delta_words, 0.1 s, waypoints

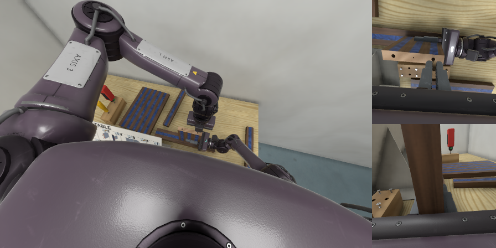R 12 714 248, -97 0 26, 26 0 97, 22. L 62 559 236, 0 100 0, 97 0 -25, 6. Base. Camera 790, 0 90 43, 100 0 0

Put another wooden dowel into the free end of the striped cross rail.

R right 1 tipaway 0 close 22 L left 2 down 6 near 2 tipright 1 close 6 B500500500
